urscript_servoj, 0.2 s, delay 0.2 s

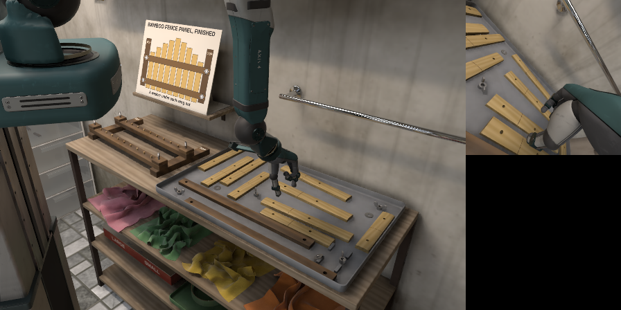R joints -15 76 103 -40 -15, 547 136 107, 12 -13 -98, 89 46 5, 30, tips 15 15 124, 15 77 125, 6 43 74. Torso joints 936. Base. Camera 202 -667 650, 21 86 -46, 97 -23 0
servoj([-0.2611, 1.3322, 1.7944, -0.6952, -0.2671])
rq_move(175)
set_thumb([0.015, 0.015, 0.124])
set_index([0.015, 0.077, 0.125])
set_middle([0.006, 0.043, 0.074])
set_torso([0.936])
set_base([0.000, 0.000, 0.0000])

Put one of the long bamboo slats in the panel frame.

servoj([-0.3209, 1.4933, 1.3418, -0.3642, -0.2948])
rq_move(184)
set_thumb([0.015, 0.016, 0.124])
set_index([0.016, 0.077, 0.125])
set_middle([0.006, 0.044, 0.074])
set_base([0.000, 0.000, 0.0001])
